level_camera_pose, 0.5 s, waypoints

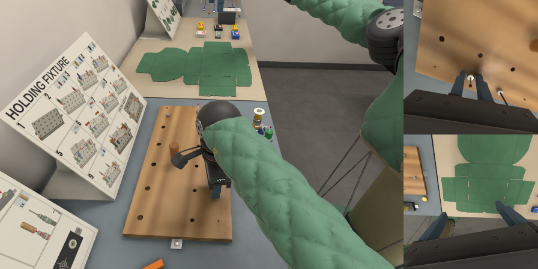R 53 243 984, 0 100 0, -22 0 98, 110. L 35 502 356, 0 100 0, -12 0 99, 26. Base. Camera 516, 0 67 74, 100 -1 0
R513561496500600500478500598110 L509625339500600500488500599026 B500500500

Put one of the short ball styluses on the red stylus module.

L509626339500600500488500599000
